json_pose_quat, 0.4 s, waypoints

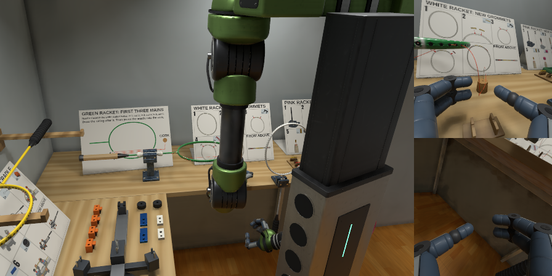R 279 -45 637, 97 8 -22, 20 -79 58, 29, tips 0 -23 130, 12 22 131, -12 22 131. L 458 -84 839, 82 -57 -4, -57 -82 0, 33, tips 0 26 129, 12 -25 131, -12 -25 131. Base. Camera -555 660 1561, 79 -45 -42, -49 -87 3
{"right": {"position": [0.279, -0.045, 0.637], "rotation": [0.172, 0.731, 0.275, 0.600], "gripper": 0.029, "thumb": [0.000, -0.023, 0.130], "index": [0.012, 0.022, 0.131], "middle": [-0.012, 0.022, 0.131]}, "left": {"position": [0.458, -0.084, 0.839], "rotation": [0.208, 0.687, -0.217, 0.662], "gripper": 0.033, "thumb": [0.000, 0.026, 0.129], "index": [0.012, -0.025, 0.131], "middle": [-0.012, -0.025, 0.131]}, "base": [0.000, 0.000, 0.000]}

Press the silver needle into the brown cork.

{"right": {"position": [0.280, -0.045, 0.636], "thumb": [0.000, -0.024, 0.129], "index": [0.012, 0.022, 0.130], "middle": [-0.012, 0.022, 0.130]}, "left": {"position": [0.454, -0.081, 0.839], "rotation": [0.208, 0.686, -0.217, 0.662], "middle": [-0.012, -0.025, 0.130]}}
